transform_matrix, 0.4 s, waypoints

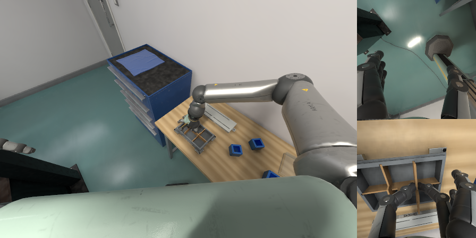R 498 -103 66, 15 4 -99, 76 64 14, 0, tips 0 -8 143, 23 78 145, 0 6 145, -23 80 144. L 266 474 407, 0 0 -100, 0 -100 0, 126, tips 0 76 145, 23 -74 147, 0 -74 147, -23 -74 147. Base. Camera 125 -3 719, 56 -4 -83, -7 -100 0
right matrix: -0.638 0.756 0.150 0.498 0.767 0.640 0.037 -0.103 -0.068 0.139 -0.988 0.066; gripper: 0.000; thumb: 0.000 -0.008 0.143; index: 0.023 0.078 0.145; middle: 0.000 0.006 0.145; ring: -0.023 0.080 0.144
left matrix: 1.000 0.000 -0.002 0.266 0.000 -1.000 -0.002 0.474 -0.002 0.002 -1.000 0.407; gripper: 0.126; thumb: 0.000 0.076 0.145; index: 0.023 -0.074 0.147; middle: 0.000 -0.074 0.147; ring: -0.023 -0.074 0.147
base: 0.000 0.000 0.000

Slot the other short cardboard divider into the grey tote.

right matrix: -0.639 0.760 0.119 0.497 0.769 0.635 0.076 -0.103 -0.017 0.140 -0.990 0.062; thumb: 0.000 0.019 0.125; middle: 0.000 -0.036 0.111; ring: -0.023 0.080 0.145
left matrix: 1.000 0.000 -0.003 0.266 0.000 -1.000 -0.001 0.474 -0.003 0.001 -1.000 0.406
